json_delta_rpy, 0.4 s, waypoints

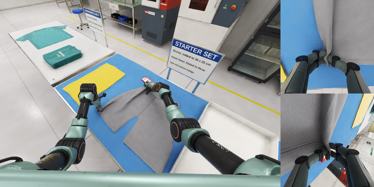R 747 -49 40, 67 37 -64, 35 61 71, 0, tips 0 -7 142, 12 11 146, -12 10 146. L 528 312 15, 1 1 -100, -75 -66 -2, 0, tips 0 6 141, 12 -8 144, -12 -10 144. Base. Head 1 51. Camera 129 2 714, 62 1 -78, 2 -100 0

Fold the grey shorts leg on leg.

{"right": {"position": {"x": 0.4, "y": 0.1, "z": -0.3}, "thumb": {"thumb_x": 0.0, "thumb_y": 14.4, "thumb_z": -7.2}, "index": {"index_x": 0.0, "index_y": -16.0, "index_z": -7.2}, "middle": {"middle_x": 0.0, "middle_y": -14.5, "middle_z": -6.6}}, "left": {"position": {"x": -2.8, "y": -1.3, "z": -1.0}, "rotation": {"roll": -0.6, "pitch": 0.1, "yaw": 0.0}, "thumb": {"thumb_x": 0.0, "thumb_y": -12.0, "thumb_z": -6.1}, "index": {"index_x": 0.0, "index_y": 10.7, "index_z": -4.4}, "middle": {"middle_x": 0.0, "middle_y": 12.8, "middle_z": -5.1}}, "base": {"forward": -0.1, "left": -0.1, "turn_left": 0.0}}
